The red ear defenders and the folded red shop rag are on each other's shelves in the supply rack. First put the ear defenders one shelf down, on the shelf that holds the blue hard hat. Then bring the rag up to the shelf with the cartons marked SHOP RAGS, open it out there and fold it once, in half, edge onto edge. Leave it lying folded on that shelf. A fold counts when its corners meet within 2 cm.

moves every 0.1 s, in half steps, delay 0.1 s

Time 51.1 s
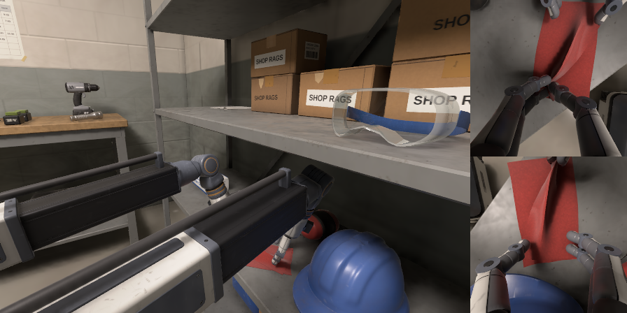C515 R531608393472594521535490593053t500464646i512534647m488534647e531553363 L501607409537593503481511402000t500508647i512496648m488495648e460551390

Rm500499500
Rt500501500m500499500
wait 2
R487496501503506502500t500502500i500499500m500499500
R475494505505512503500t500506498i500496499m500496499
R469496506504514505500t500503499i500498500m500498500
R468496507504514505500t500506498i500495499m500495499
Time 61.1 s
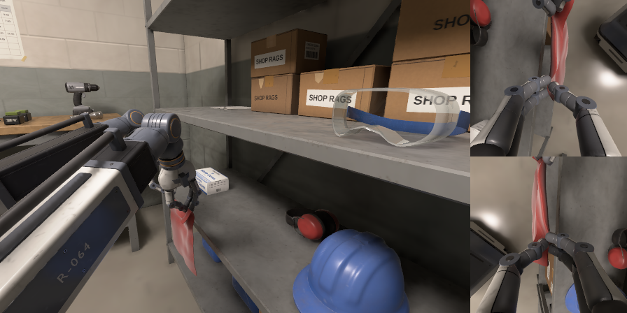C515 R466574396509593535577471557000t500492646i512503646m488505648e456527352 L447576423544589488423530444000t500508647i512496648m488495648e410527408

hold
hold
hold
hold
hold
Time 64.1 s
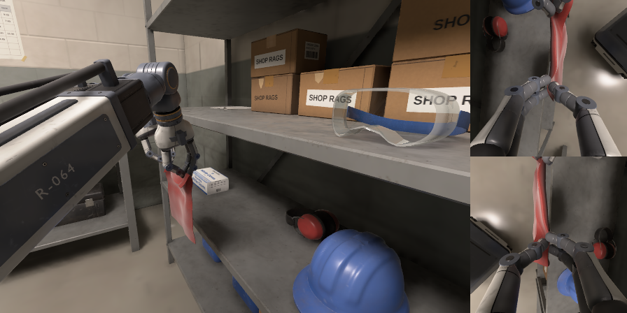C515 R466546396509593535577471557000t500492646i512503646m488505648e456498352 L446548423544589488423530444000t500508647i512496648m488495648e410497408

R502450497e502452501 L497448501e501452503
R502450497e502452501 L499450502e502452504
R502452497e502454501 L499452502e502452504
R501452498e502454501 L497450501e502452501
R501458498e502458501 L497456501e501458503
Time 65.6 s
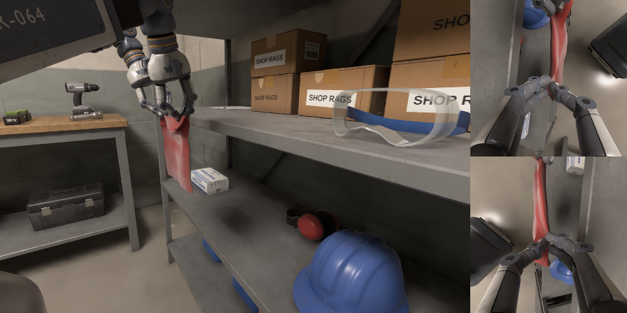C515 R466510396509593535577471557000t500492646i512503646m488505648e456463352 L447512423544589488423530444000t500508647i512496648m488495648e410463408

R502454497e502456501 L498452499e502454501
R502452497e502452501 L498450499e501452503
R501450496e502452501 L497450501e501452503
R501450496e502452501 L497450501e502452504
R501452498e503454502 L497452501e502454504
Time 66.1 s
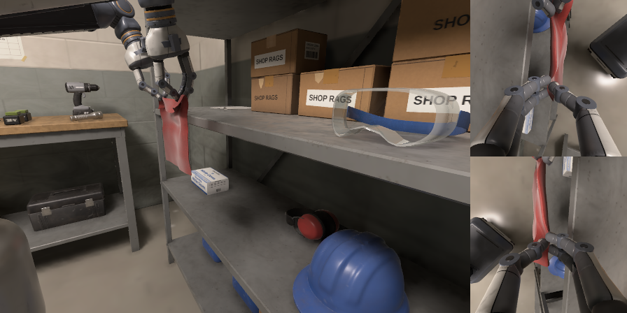C515 R466497396509593535577471557000t500492646i512503646m488505648e456448352 L446498423544589488423530444000t500508647i512496648m488495648e410448408

R502452497e503452502 L499450502e502452504
R502452497e502454501 L499450502e502452504
R502452497e502452501 L498450499e501452503
R502452497e502454501 L497452501e501454503
R501454496e502456501 L497454501e501456503
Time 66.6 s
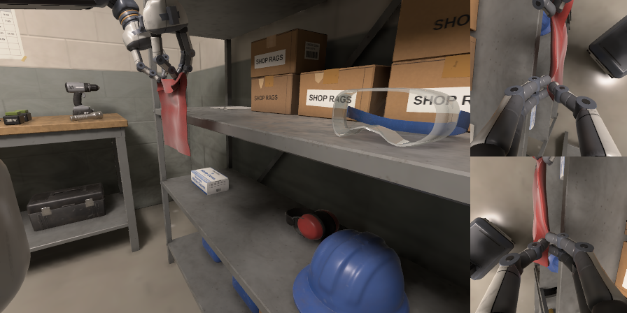C515 R466486396509593535577471557000t500492646i512503646m488505648e456438352 L447487423544589488423530444000t500508647i512496648m488495648e410438408

R501458496e502460501 L497458501e501460503
R502466497e502466501 L497466501e502466501
R502474497 L497472501
R502480497e502482501 L498480499e502482501
R501486496 L498486499
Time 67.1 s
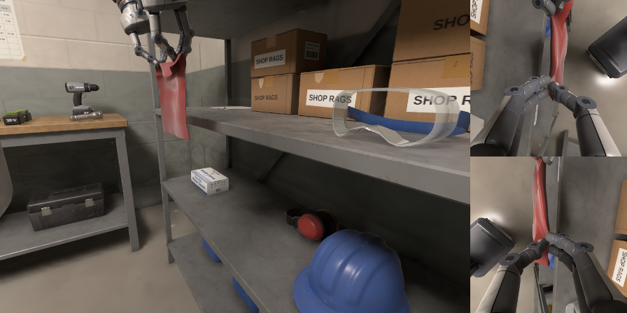C515 R466476396509593535577471557000t500492646i512503646m488505648e456428352 L447477423544589488423530444000t500508647i512496648m488495648e410428408

L497490501
hold
R501496498
hold
hold
hold
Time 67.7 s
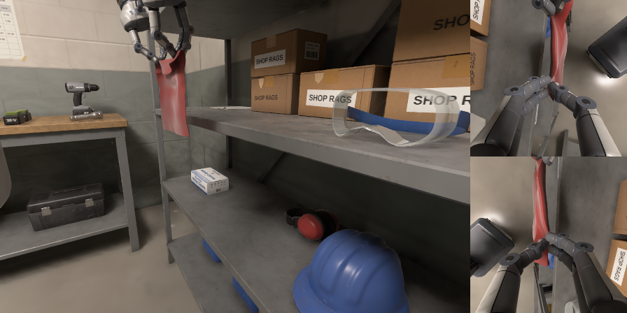C515 R466475396509593535577471557000t500492646i512503646m488505648e456427352 L447476423544589488423530444000t500508647i512496648m488495648e410427408

hold
R506486499505500493500 L502484501508498496500
R513474506511498484500 L509472504518496488500
R525462513519496472500 L520462509525494478500
R540458520525496464500 L536456515531492470500
R559458527530496460500 L556456522533492462500
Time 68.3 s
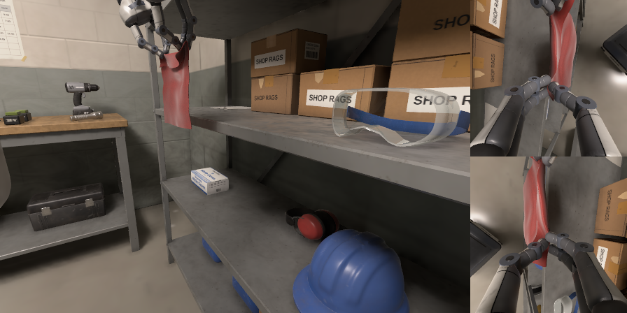C515 R472468400524585547569451554000t500492646i512503646m488505648e453426348 L451469426556583504431550448000t500508647i512496648m488495648e407425401

R580464529531496458500 L574462527533494460500
R595474527530496460500 L589472526530494460500
R606484523528496463500 L599482522529494462500
R612490514526496467500 L605490514526496467500
R615496507522498472500 L609496508521496473500
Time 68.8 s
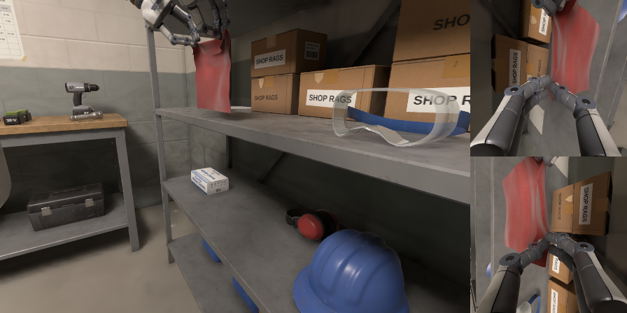C515 R496461407546558568545419539000t500492646i512503646m488505648e461434343 L476463432579556525454581464000t500508647i512496648m488495648e415433396

R617498503519498477500 L613498503519496477500
R618500502516498480500 L611498502518496478500
R617500503516498480500 L610498503515496479500
R614500508516496480500 L609500505516494480500
R613502513516496480500 L605502510516492480500
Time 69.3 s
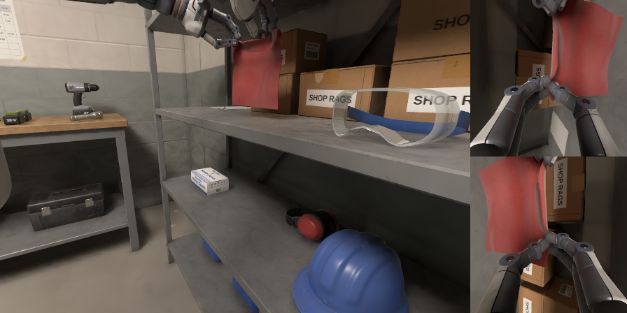C515 R526461410552537577528407526000t500492646i512503646m488505648e482444342 L505463434587535535472593477000t500508647i512496648m488495648e437443393

R609504515517496483500 L601502512515492481500
R594510512512496486500 L588508510512494486500
R570516500506498492500 L565514501507496493500
R512524472494502505500 L512524476494502505500
R454530446481506521500 L460530453479508520500
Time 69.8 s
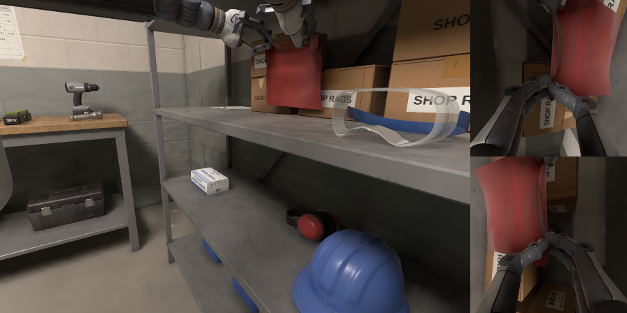C515 R546465411553528580520404520000t500492646i512503646m488505648e497451342 L524467435588527540479596482000t500508647i512496648m488495648e453451392

R428530433475512529500 L433530442473512528500
R425532433474516531500 L434532444473514532500
R429538441473514532500 L438540452472512534500
R431542449473512532500 L439544458472512534500
R435548457473510535500 L441552462473510535500
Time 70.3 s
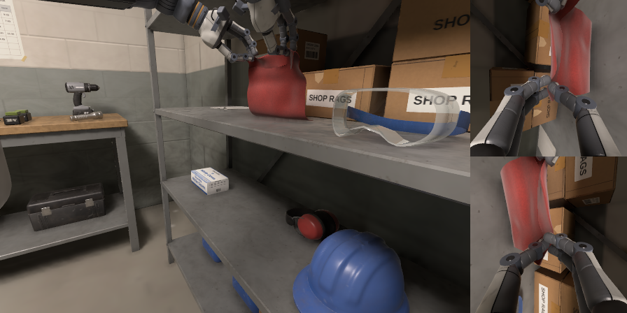C515 R527476394549559564548420537000t500493646i512500645m488505648e483445335 L507477421580557521452580465000t500508647i512496648m488495648e442445389

R436552463474510538500 L442556467474508538500
R439552465473508539500 L443554470473506539500
R440550463473506539500 L446550470471506541500
R440544463473506542500 L446546470472508544500
R442542464472506544500 L446544470472508544500
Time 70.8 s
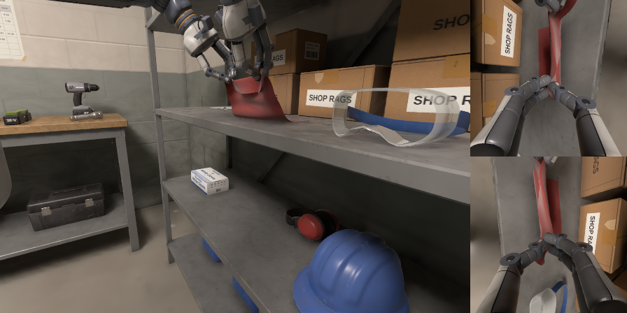C515 R510491384527585545573451548000t500493646i512500645m488505648e481444336 L493492412556583500427549454000t500508647i512496648m488495648e443443393

R448544469473506542500 L450546470473504542500
R455550474477504537500 L458550476477502537500
R468550480482502529500 L469552481482502529500
R478548487486500520500 L478550487488502521500
R487544491491500513500 L484544491493500514500
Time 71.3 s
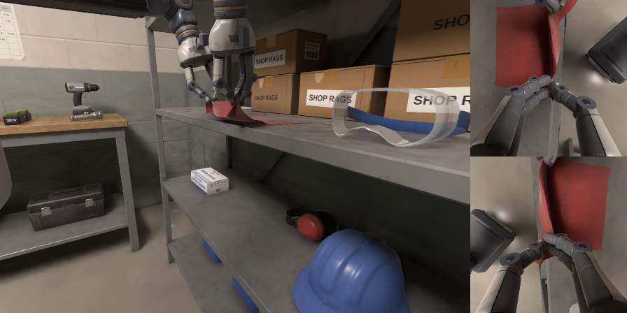C515 R500504378502596527584483552000t500493646i512500645m488505648e485449340 L483505406531594482416518450000t500508647i512496648m488495648e448449398

R490540493496500509500 L489538495495500511500
R495522497498500506500 L493522495
R497506498
hold
hold
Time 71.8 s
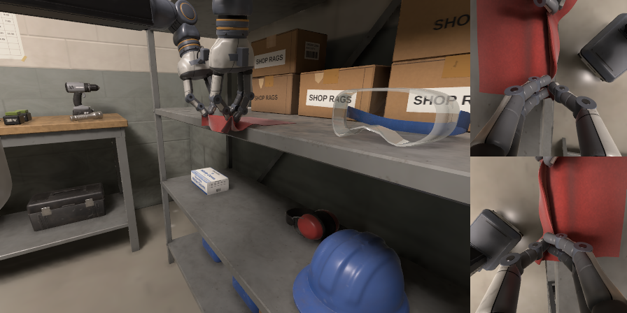C515 R498510377498597525585489552000t500493646i512500645m488505648e486453341 L481511406526594480415513449000t500508647i512496648m488495648e449454399

hold
Ri500496498
Rt500505496i500502499m500496496
Rt500493499i500513501m500508499
Rt500485500i500520502m500516499
Rt500483501i500520502m500516500
Rt500489501i500517501m500511500
Rt500496500i500513500m500504500
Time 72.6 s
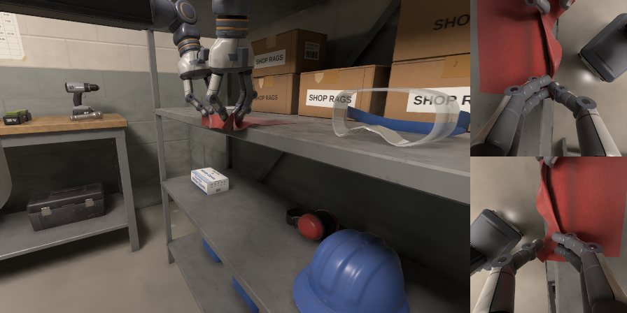C515 R498510377497597525585489552023t500479646i512518646m488520647e486453341 L481511405526594480415513449000t500508647i512496648m488495648e449454399

hold
Ri500507501
hold
R503494499498502499500t500495500i500510501m500505500
R507478505498514499500t500494500i500511501m500507500
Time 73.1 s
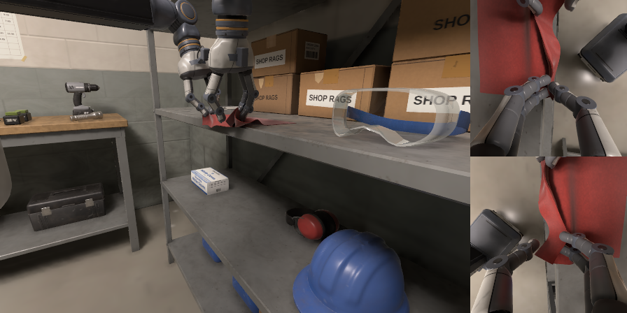C515 R498510377497597525584489552030t500477645i512525646m488523647e486453341 L482511405526594480415513449000t500508647i512495648m488495648e449454399

R511464515497528501500m500507500
R516464526496544499500m500504500
R522476535494556498500
R524484539497566498500i500504501m500499500
R521492539498566499500i500496500m500498500 L498498499
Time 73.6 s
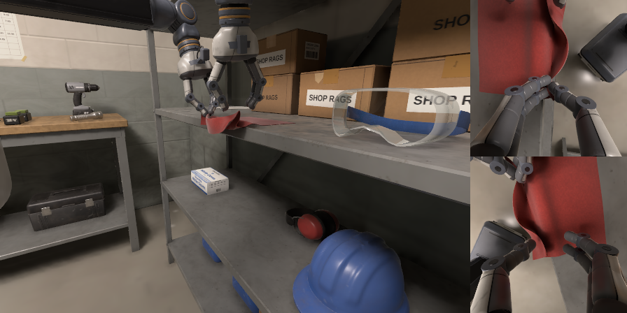C515 R503504384505598521597490521044t500471645i512535647m488531647e487448351 L481511406526594480415513449000t500508647i512496648m488495648e449454399

R520496538499566497500i500494500
R521498536501566496500m500498500
R521500536503564495500i500497500
R521502536505564496500
R519506535508564496500
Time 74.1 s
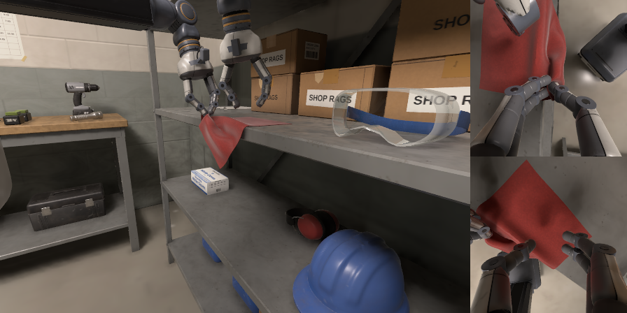C515 R509504394518597515592488463040t500471645i512529647m488528647e487448364 L481511406526594480415513449000t500508647i512496648m488495648e449454399

R519508535509562494500
R519512533509560494500
R517516531511556495500
R513520524509542494500
R508524513505526496500
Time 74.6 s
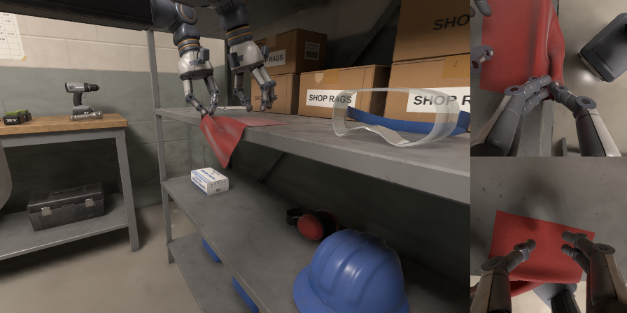C515 R515507403529595510559490420040t500471645i512529647m488528647e487452375 L481511406526594480415513449000t500508647i512496648m488495648e449454399

R502524504504512498500
R499520497
R498512496
hold
hold
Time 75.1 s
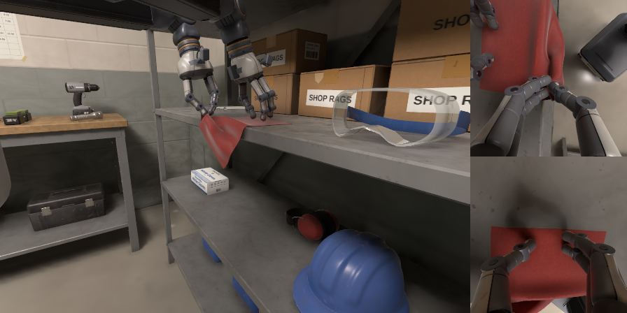C515 R516512404531595510552492415040t500472645i512529647m488528647e487456375 L481511406526594480415513449000t500508647i512496648m488495648e449454399

Rt500499501
Lt500486493m500511495
Lt500492495i500505496m500504496
Rt500498501 Lt500505498i500492499m500492499
Lt500514499i500483499m500484499
Rm500500499 Lt500516500i500482500m500483500
Li500488500m500489500
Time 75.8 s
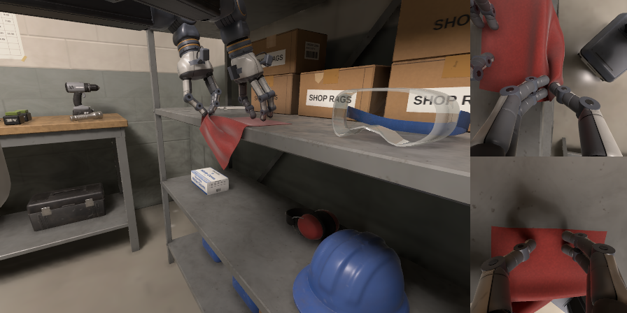C515 R516512404531595511552493415039t500472645i512529647m488528647e487456375 L481511406526594480415513449013t500516646i512486647m488485646e449454399

Lt500505500
Lt500501500
hold
Rt500497502m500500501
L499494497500502500500t500504500i500496500m500496500
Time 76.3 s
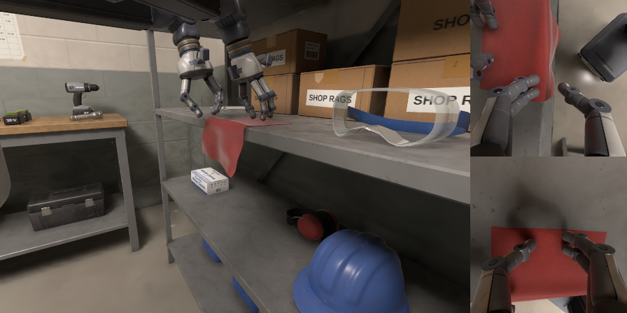C515 R516512404531595511552493415039t500472645i512529647m488528646e487456375 L481511406526594480415513449028t500523646i512478647m488478646e449454399

L504478498505512496500t500506500i500494500m500494500
R501508498t500497501 L508462496512526494500
R515508506496502499500 L513462495518542491500
R532508517 L521472495524554490500
R544508524497504501500 L525482495527560489500
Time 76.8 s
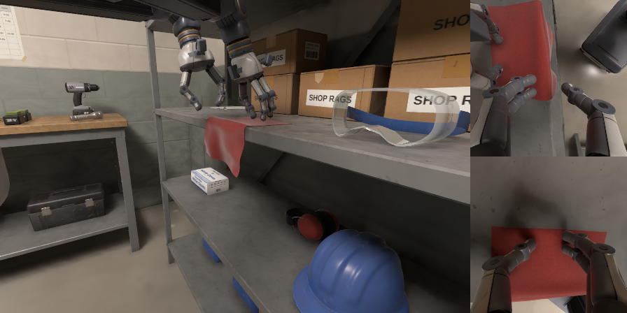C515 R517512405531595510551492415039t500472646i512529647m488528647e489456378 L483505405527595483406521472040t500529646i512472647m488472646e451448396

R546508525498504499500t500496501 L526488494527562489500
R546506525497504498500 L523490494527562489500
R544506524497506498500 L526492494528562491500
R546506525498506499500t500496501 L529494493527562492500
R546508525498504499500 L529494493529560493500
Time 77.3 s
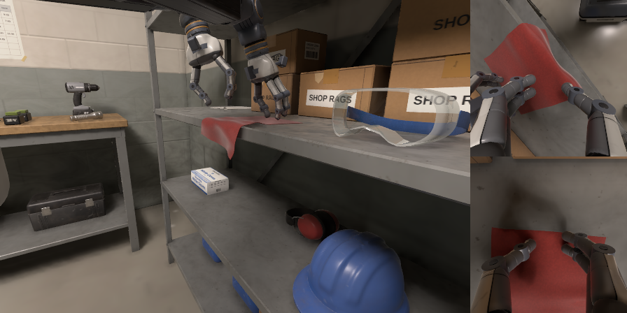C515 R528512412531595508548492413040t500471646i512529647m488528647e499455385 L490502404528596492410529533040t500529646i512472647m488472646e457446391

R546506525498504499500 L528494495529560493500
R544506524498506499500 L529496493528562495500
R543506522t500496501 L529498493528562498500
R538506519498504499500 L529500493528558498500
R525506513 L525504493523548499500
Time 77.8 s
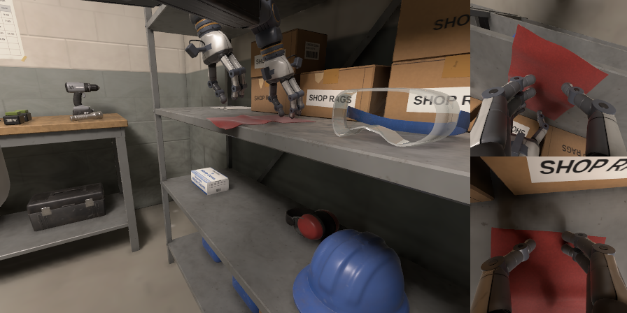C515 R539512418531595507545492411040t500471645i512529647m488528647e509455393 L498502403529596500445517581040t500529646i512472647m488472646e462445385

L518506495517536500500
L509502497510520500500
Rt500497501
hold
hold
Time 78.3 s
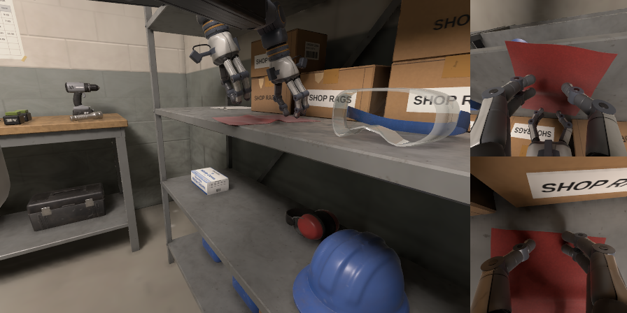C515 R541512420531595507544493411041t500471645i512529647m488528647e510455393 L501503402530595503464508593040t500529646i512472647m488472646e464446383

R507506500498496492500 L497508501499498497500
R514506505501492484500 L494516501501496496500
R514506507503492482500 L493520503501496496500
R513506506503494485500 L493518503501498496500
R508498503t500498501 L496512502
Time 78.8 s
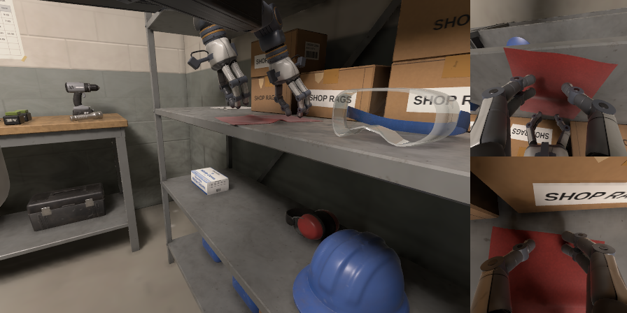C515 R544511421540591512548491413041t500470645i512529647m488528647e508457392 L500507402533594504462509592040t500529646i512472647m488472646e462450383

R503490499497502498500
R498482496496508502500 L498498499
R490476493497512508500t500501500
R489480492499514509500t500502500
R490486493497514508500t500502499
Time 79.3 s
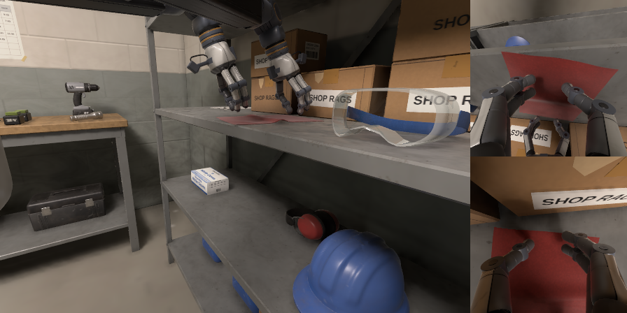C515 R543508420537593507541490409042t500469646i512529647m488528647e508453394 L500507402533594504462509592040t500529646i512472647m488472646e461451383

Rt500502499
R495494497499504502500
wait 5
L497496498
hold
hold
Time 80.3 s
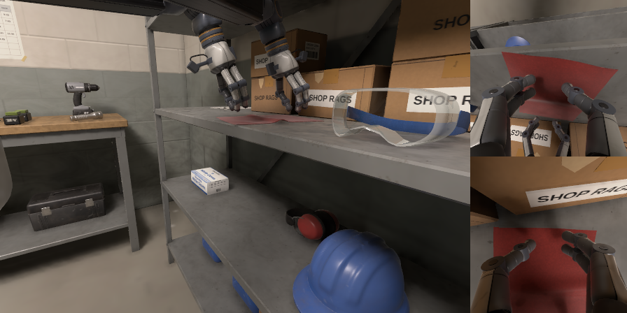C515 R542508420535593505538490408040t500471645i512529647m488528647e509453395 L500507402533594504462509592040t500529646i512472647m488472646e461451383

hold
R494508498501506496500 L493516507500506500500
R492520497502510494500 L490532515500512500500
R494524498502508494500 L491534513
R497520498499504497500 L495526504
L498512499
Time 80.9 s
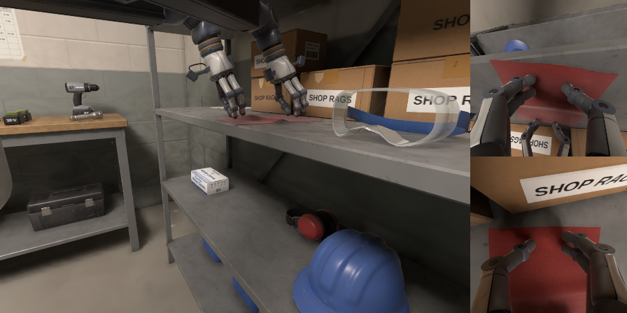C515 R542512420539592504533490406039t500472645i512529647m488528647e506457395 L499513405533594502467509594040t500529646i512472647m488472646e460456386

R499510497
Rt500499501
hold
Rt500502501i500495500m500495500 Lt500497501i500505500m500504500
R499508497t500504501i500494500m500494500 Lt500496500m500505500
Ri500494500m500494500 Lt500496500i500505500
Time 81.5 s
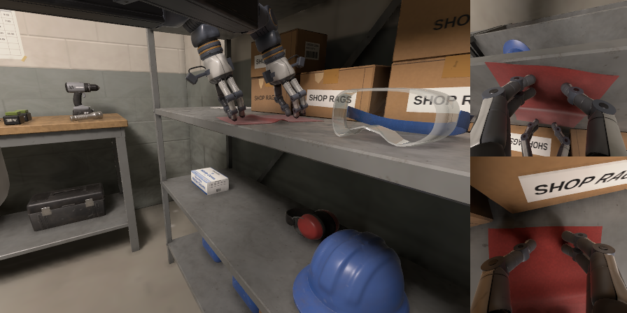C515 R541512420539592504532491406037t500472645i512526647m488526647e506457395 L499513405534594504467508594037t500528645i512474647m488474646e460456386

Rt500504500i500495499m500495499 Lt500495500i500505500m500505500
Rt500505500i500494500m500494500 Li500505500m500505500
R501508496493500500500i500494500m500495500 L501506496494500498500t500495500i500505500m500505500
R501508496491500499500t500505500i500495500m500495500 L501506496492500497500t500495500i500505500m500505500
R501508496490500498500t500505500i500494500m500495500 L501506496491500499500t500495500i500506500m500505500
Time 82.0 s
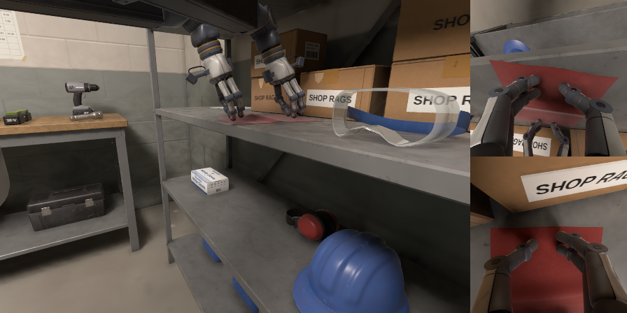C515 R541511420539592503532489406025t500475646i512518647m488518647e506457396 L498513405534594502467510594026t500524645i512480647m488481646e460456387

R502508494490500498500t500505500i500494500m500495500 L501508496491500499500t500495500i500506500m500505500
R501508496491500499500t500505500i500494500m500495500 Lt500495500i500506500m500505500
Rt500504500i500494500m500495500 Li500506500m500505500
Rt500504501i500494500m500495500 Lt500496500i500506499m500505500
R502508494t500504501i500494500m500495500 Lt500496500i500506499m500505500
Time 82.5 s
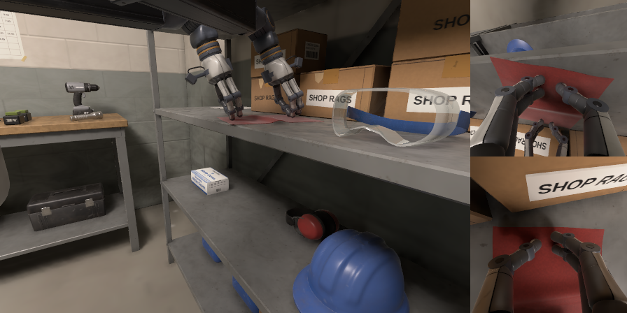C515 R541512420540591499532485407012t500481645i512509647m488511647e505457398 L498513405535594499467513594014t500519645i512488647m488488647e459456388

Rt500504501i500494500m500494500 Lt500496500i500506499m500505500
Rt500505500i500494500m500494500 Lt500495500i500506500m500505500
Rt500506500i500495500m500494500 Lt500495500i500501500m500505500
Rt500506500m500494500 L501508498t500494500m500505500
Rt500506500m500494500 Lt500499499i500500499m500505500
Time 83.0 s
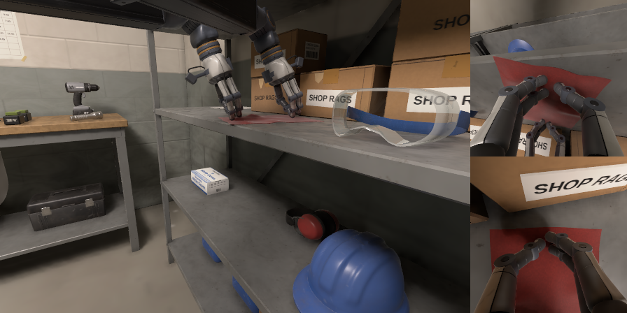C515 R541511419541591498532484407000t500489646i512501647m488506647e506457398 L498513405535594499467514594006t500516646i512490647m488495647e459456389

R501508503t500506499i500499499 Lt500496498i500506498m500502499
R501498503t500506499 L502506497t500492497i500510497m500504498
R501488503t500499499i500506499m500503498 Lt500487495i500512496m500506496
R499478497506500502500t500490500i500514499m500514498 Lt500489496i500510497m500506497
R498472492514500505500t500481500i500517499m500517499 L496502499m500506497
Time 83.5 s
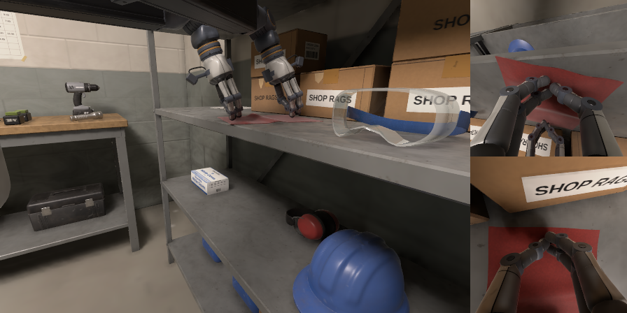C515 R542510419540592498532484407000t500492645i512504647m488505647e506455397 L499514405535594498468514594000t500508643i512497644m488500645e460456389

R498478489515500506500t500476500i500526500m500526500 Li500505499
R500488490514500507500t500481499i500521500m500521500
Rm500514500 Lt500494497
Rt500495500
L497502501m500506497
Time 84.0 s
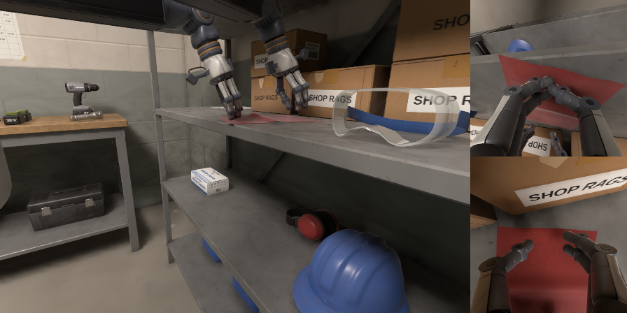C515 R542507418536593507533495406049t500466645i512532646m488533646e508452391 L499514405535594498468514594000t500507643i512499644m488500645e459456388

L497500501
L497494501
L498486499
L497478498
R497496498 L497472498i500504498
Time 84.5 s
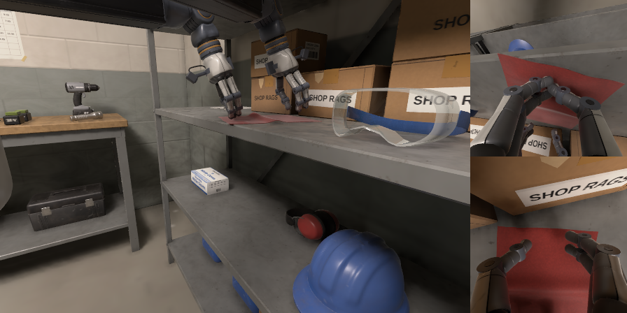C515 R542507418536593507533495406052t500464646i512534646m488534646e508452391 L499512405535594498467514593000t500507643i512499645m488500645e459454389

L498474499
L498480499
Lt500499500i500500501m500501500
Lt500502501i500498501m500498500
L498496499m500499500
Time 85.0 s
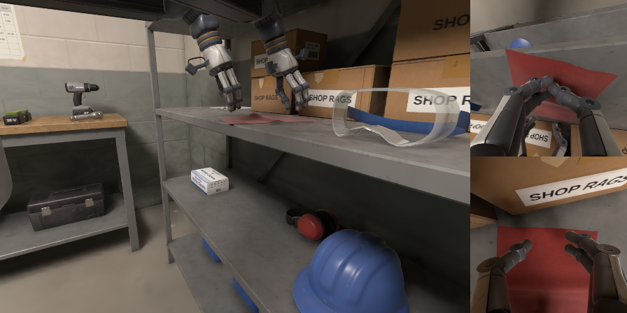C515 R542507418536593507533495406052t500464646i512534646m488534646e508452391 L499508405535594498467514593000t500509644i512498645m488499645e459451389

hold
hold
Lt500496499i500503499m500503499
Lt500492496i500506497m500506497
Lt500494498i500504498m500504498
Lt500501501i500499501m500499501
R498498496 Lm500499501
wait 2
Li500501500
hold
R498498499500502500500t500494500i500506500m500506500 L497498498500502500500t500502500i500497500m500497500
R498500499502504501500 L497500501503504499500t500515502i500483502m500483502
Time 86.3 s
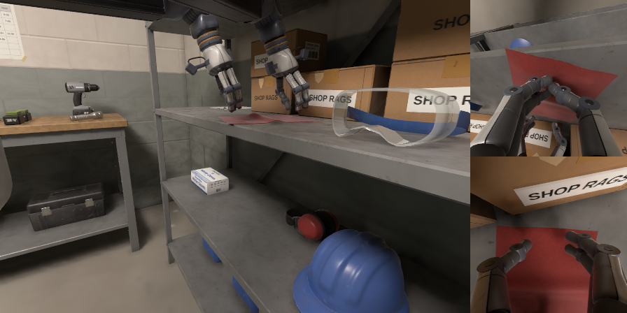C515 R542507418536593507533495406052t500464646i512534646m488534646e508452391 L499508405535594498468514594000t500508645i512498646m488498646e459451389

R496502499502506501500 L497504505507506500500t500527502i500469502m500468502
R496502499502510501500 L497506505510510502500t500529500i500467500m500466500
R497502501500510500500 L497508505510510502500
R498502499500510500500i500501500 L495508507509510504500t500509499
R497502498 L495504504508506503500
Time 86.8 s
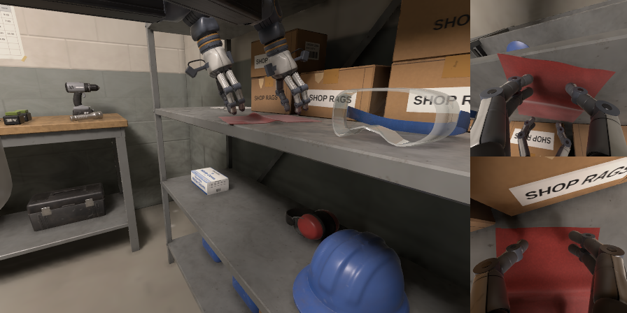C515 R541508418535593505526496403063t500459646i512539646m488539646e508453393 L498510407534594502474507596059t500540646i512463647m488463647e460453388

L497500501i500498500
R498502499 L498504499
R498510499 L498512499
R498516499 L498516499
R498514499 L498514499
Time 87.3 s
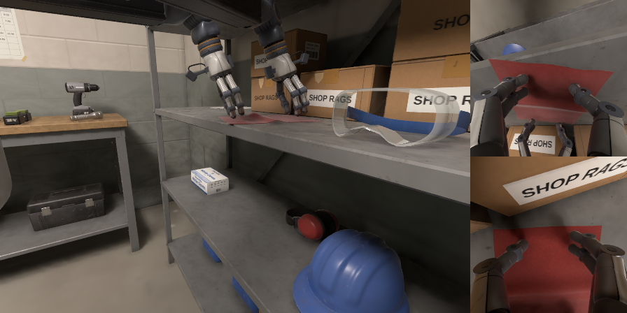C515 R541511418535593505524496403064t500459646i512540646m488539646e508456393 L498513407533594504476505597063t500541645i512460647m488460647e460456388

R498508499 L498508499
hold
Rm500501501
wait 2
R501506498 L497506498
R503506499502502501500t500503500i500498500m500498501 L495506497
Rt500505499i500496500m500496500 L494506498t500494500i500504500m500504500
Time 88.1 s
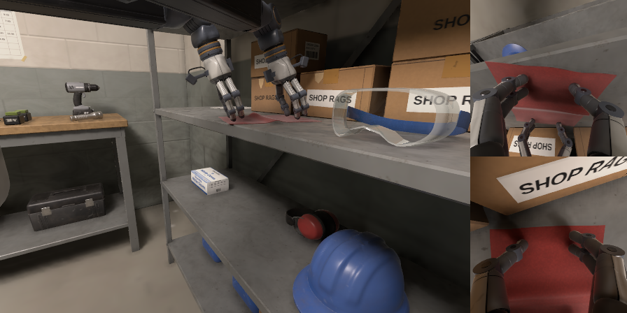C515 R541512418536593505524496403064t500459645i512540646m488540646e508456393 L498514407533594504476505597064t500541645i512460646m488460647e460456388

R504508501t500511499i500492500m500492500 L494506498t500489499i500508500m500508500
R503506499500500500500t500514498i500489499m500488499 Lt500485498i500511499m500511499
R503506499t500513498i500489498m500487499 Lt500486498i500512499m500511499
Rt500511498i500490498m500485499 L497506501500502500500t500489498i500513499m500510499
Rt500504500i500495500m500489500 Lt500504502i500502502m500500501
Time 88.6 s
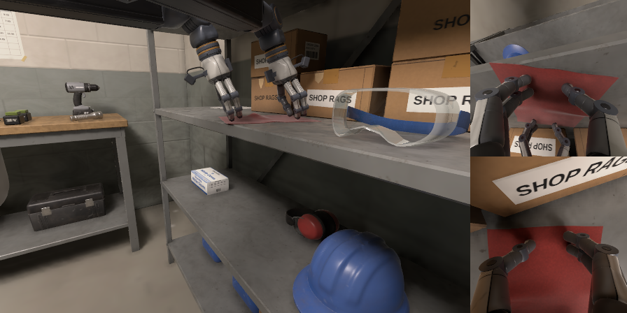C515 R542512418535593503523495403038t500475643i512527645m488533645e509456394 L497514407533594503476505597038t500525644i512468645m488472646e459456388

Rt500493502i500504502m500498502 L498504503500500500500t500507502i500500502
Rt500494503i500503502m500499502 Lt500505502i500501502m500499501
R499506502500500500500t500496502m500498502 L499506502497500501500i500502501
Lt500497499i500502500m500503499
Rt500503499i500498499m500499500 Lt500493498i500505499m500506498
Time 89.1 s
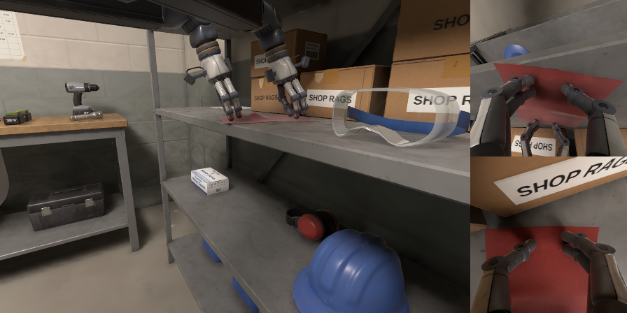C515 R542512418535593503523494403039t500472645i512527647m488529646e509456394 L497514407533594501477507597039t500528645i512471647m488472647e459456389

Rt500506498i500495499m500496499 Lt500491498i500506498m500506498
Rt500505499m500497500 Lt500495499i500505499m500504499
R499506502t500501500i500499500m500498500 Lt500506502i500500502m500496502
Rt500495502i500504501m500498502 Li500498502m500495502
R499504502502496501500t500492501i500507501m500501502 L497500501t500510502i500495502m500493501
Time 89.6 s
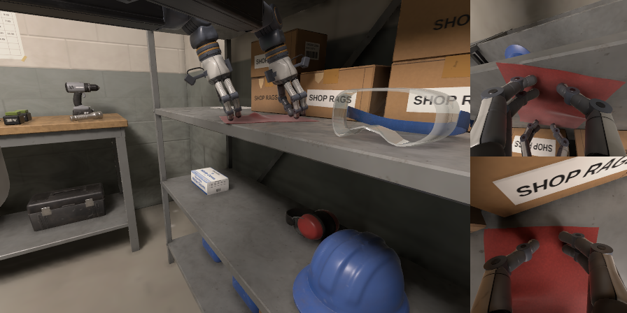C515 R542512418535593503523494403033t500476644i512524646m488529645e509456394 L497514407533594501477507597031t500523644i512474646m488476646e459456389

R493490495496484502500t500492501 L496484502t500510501i500494502m500495500
R487476486491470506500t500493500m500501501 L493464503t500509501i500494502
R478472475486454510500 L484452506t500503500i500497500
R471480468481442514500t500499500 L477456506t500499500i500500499
R470490467481436514500t500501500m500500499 L483474503i500501499
